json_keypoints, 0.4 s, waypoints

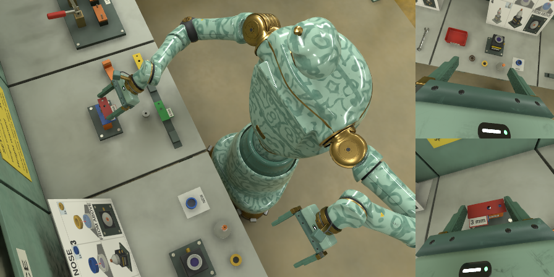R 619 -334 112, 82 -7 -56, -9 -100 -1, 84. L 383 371 327, 65 -2 -76, -8 -100 -4, 110. Base. Camera 727 308 1376, -27 -27 -93, -86 50 11
{"right": {"points": [519.8, -325.0, 179.3, 623.6, -281.9, 112.4, 613.9, -385.5, 111.5]}, "left": {"points": [304.9, 373.3, 418.1, 377.6, 306.3, 324.0, 387.9, 435.8, 329.5]}, "base": [0.0, 0.0, 0.000]}

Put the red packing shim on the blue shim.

{"right": {"points": [529.7, -326.0, 178.7, 633.0, -289.2, 111.9, 624.5, -380.1, 111.0]}, "left": {"points": [304.7, 373.2, 418.1, 377.4, 306.2, 324.1, 387.7, 435.7, 329.6]}, "base": [0.0, 0.1, 0.000]}
